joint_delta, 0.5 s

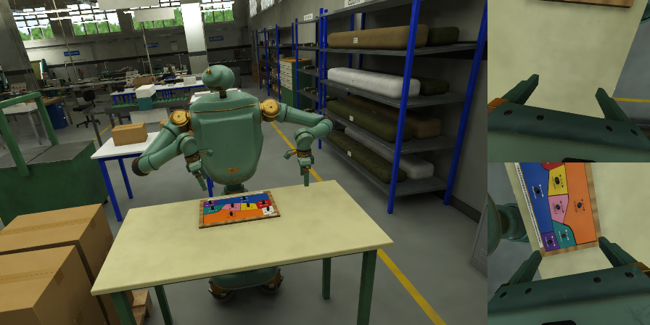R joints 52 44 -46 133 124 -129 32, 348 -149 179, 0 25 -97, 100 -1 0, 110. L joints 38 70 -41 127 112 -117 -12, 353 334 125, 1 1 -100, -99 17 0, 110. Torso joints 369. Base. Camera 1559 -68 768, -92 9 -39, 13 99 -9

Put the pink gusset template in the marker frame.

R430579615493527556369500 L500500500499500500500500 B500500500
